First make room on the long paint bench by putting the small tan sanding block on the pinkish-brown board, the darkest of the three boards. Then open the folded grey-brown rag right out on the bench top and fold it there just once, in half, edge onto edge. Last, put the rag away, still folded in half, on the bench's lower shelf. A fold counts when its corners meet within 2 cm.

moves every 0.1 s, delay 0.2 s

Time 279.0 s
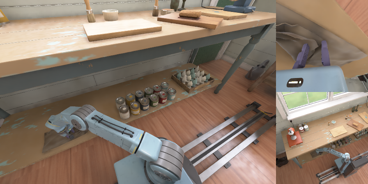C545 R367701332499600495469495405036e436609318

R504502510499499500489
R505502514
R505502513
R503501508
hold
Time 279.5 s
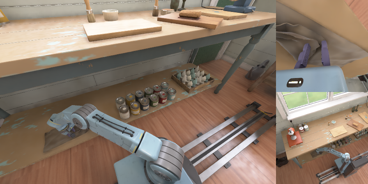C545 R368701335499600494470494405028e437609320

hold
R500501500500500500489
hold
hold
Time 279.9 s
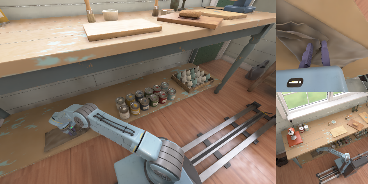C545 R369701337499600494470494405024e438609321

R500501500
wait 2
R500500500500500500486
R500499500
hold
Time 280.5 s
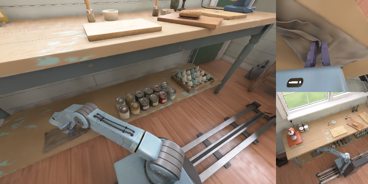C545 R369701337499600494470494405014e438610321

hold
hold
R500498501
R502490506502500500500
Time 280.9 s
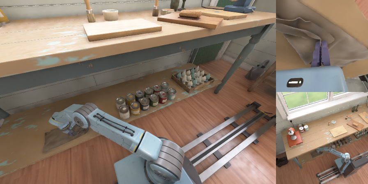C545 R369701337499600494470494405002e438609321

R505481513503500499500
R507475521501500500500
R509475526498500501500
R510478530496500501500
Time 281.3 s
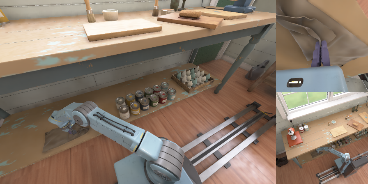C545 R370696340499600497470497405002e439605322

R512483533495500501500
R513493535494500502500
R513502537494500502500
R512513534494500502500
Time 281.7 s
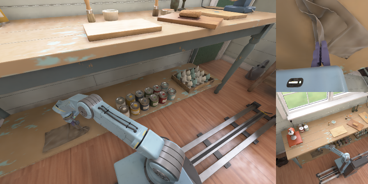C545 R375687352498600492470492405002e444601330

R511518531495500502500
R509521526496500502500
R507521521497500501500
R505518515498500501500
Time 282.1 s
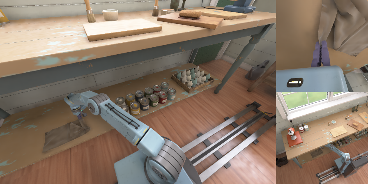C545 R380692369494598483471482406002e450615340

R503513510498500501500
R502506506
hold
hold
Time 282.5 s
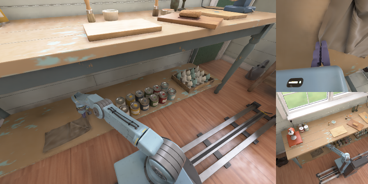C545 R382699375493598480471478407002e451626341

hold
R500502501500500500515
R500503503500500500518
R502504507
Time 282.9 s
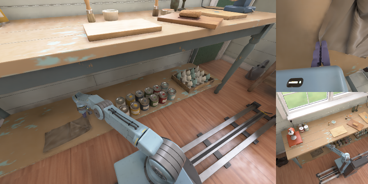C545 R383699375493598480471478407002e451626341

R503502510501500500517
R502498507503500499500
R499492500506500497510
R497486492510500496500
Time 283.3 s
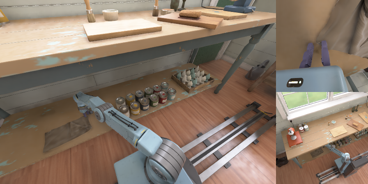C545 R383700378493598480471479406026e451632340

R496482486512500496507
R496484488510500497500
R497490491507500498500
R499495496
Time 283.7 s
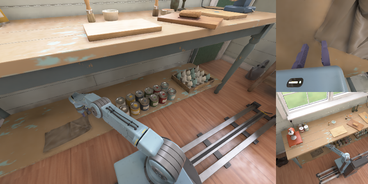C545 R382695375498600493471493405039e449616339

R499497499501500499500
R500500500
hold
R501500500500501500493
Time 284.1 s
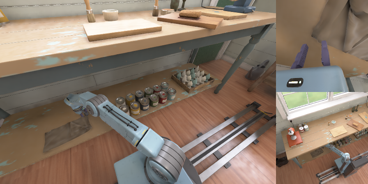C545 R381692373500600500470500404039e447610336

R502502500500504500500
R503503500500508500480
R504504500500512500500
R504505501500515500484
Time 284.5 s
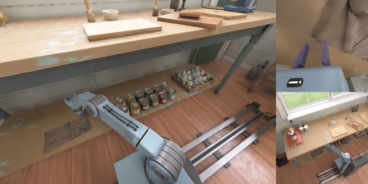C545 R382692373500600500468500405033e447609336

R505506500500516500500
R505506500500515500487
R504504500500513500500
R503505500500510500500
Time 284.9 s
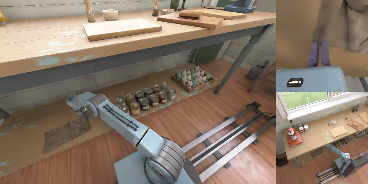C545 R384695373500600499449499414008e448608337

R502507500
R502510500500502500500
R501511501
R500510503
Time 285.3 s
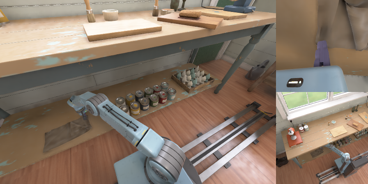C545 R385697373500600499437499422000e448608337

R498507507
R497503510
R497500511
R497501510
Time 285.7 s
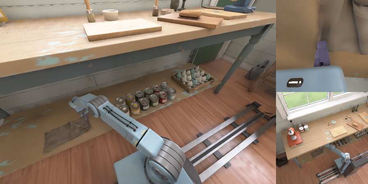C545 R385701374500600499437499423000e448613337

R497501510
R497501509
hold
hold
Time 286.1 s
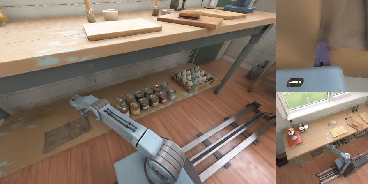C545 R384701379500600499437499423000e448621338

hold
R500501500
R500502501
R500503500
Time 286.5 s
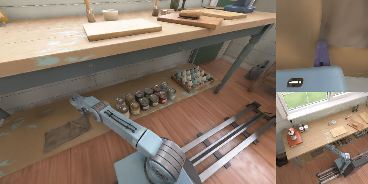C545 R383701380500600499437499423000e448624337

R500503500
R500504500
hold
hold
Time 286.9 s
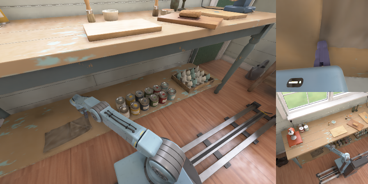C545 R383702380500600499437499423000e447625337

hold
hold
hold
R500503499
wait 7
R501504500
hold
hold
hold
R500503499
hold
hold
hold
hold
R500492498
R499484493500499500512
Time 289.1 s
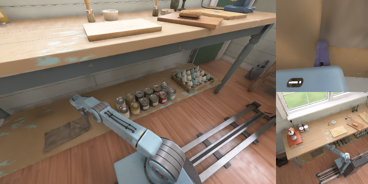C545 R383702380500600500437499423000e447626337

R494481480501496500500
R491485466500492499524
R488485456500490500500
R487486453500489500509
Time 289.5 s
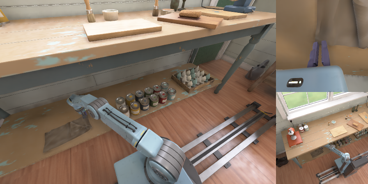C545 R381695372500600500441500419022e446612335

R487490454500490500500
R489495457500491500506
R490499460500492500500
R491501461500492500504
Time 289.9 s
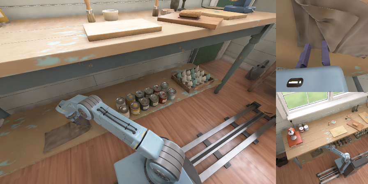C545 R376691355500600500453500412033e443602328

R491503461500492500500
R492503463500493500500
R494504471500494499500
R495502480500496500500
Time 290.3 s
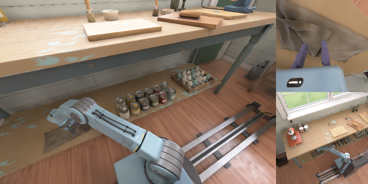C545 R372692338500600500464500407040e439598320

R497502490499498500500
R499500497499499500503
R500500500500500500503
R500500500500500500503
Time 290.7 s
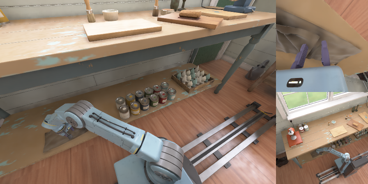C545 R370692330500600500468500405040e437598315

hold
hold
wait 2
R500507496499500500500
R499514493498500501500
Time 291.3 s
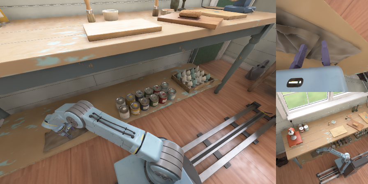C545 R370692330500600500469500405043e437598315

R499516494
R499513498
R499512499
R500510500
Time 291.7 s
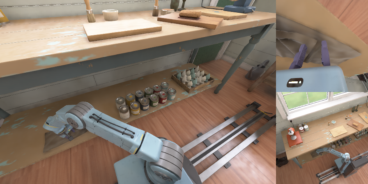C545 R370698328499600498469498405043e436602315

R500505500
hold
hold
hold
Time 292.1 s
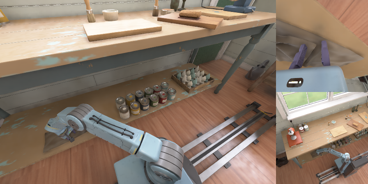C545 R370701328499600498469498405043e436604315

R500501500
R500502500
R500502500
R500502500
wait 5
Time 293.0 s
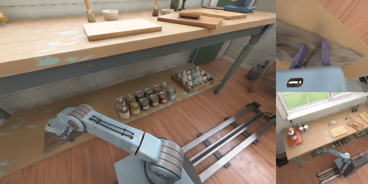C545 R370701328499600498468498405043e436604315

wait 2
R503502507
R505502514499500500484
R507502518
R506502517
R504502510
hold
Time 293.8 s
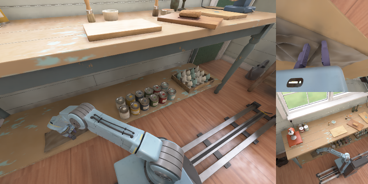C545 R371701333499600498468498405028e437605318

R501502501
R501502501500500500486
hold
hold
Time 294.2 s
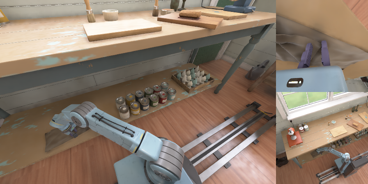C545 R372701336499600498468498405026e438605320

hold
R500502499499500500487
R500501499
R500500499
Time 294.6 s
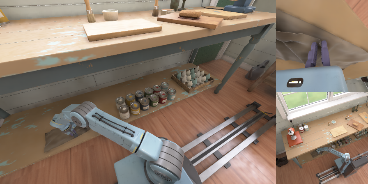C545 R372701336499600498468498405013e438605320

hold
R500500500
hold
hold
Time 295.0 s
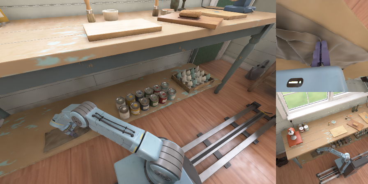C545 R372701336499600498468498405002e438605320

R502489507502500500500
R504478515503500500500
R505470523
R507471528502500500500
R508474534502500501500
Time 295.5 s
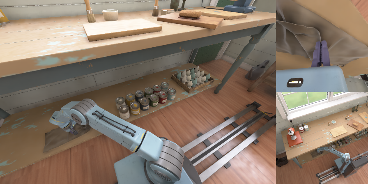C545 R374695340499600500468500405002e439601320

R509481538502500501500
R509492541
R509501542502500501500
R510513540
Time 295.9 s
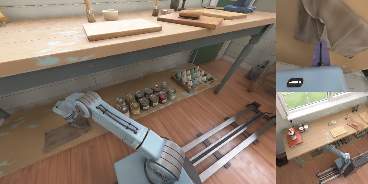C545 R377685357498600503468502405002e444595328

R509520536502500501500
R507525529
R505523524502500501500
R504520517
